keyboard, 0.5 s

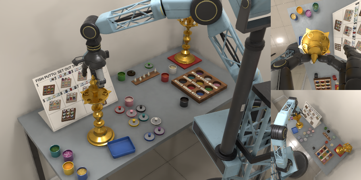R -172 935 1213, 1 100 -3, -43 3 90, 18, tips 0 -26 156, 30 97 176, 0 16 156, -30 96 176. Base. Camera 1284, 0 63 78, 100 0 0

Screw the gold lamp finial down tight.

> d2 w1 k1 e30 l1 x18 thumb 0 0 3 index 0 -1 0 middle 0 6 6 ring 0 -1 0
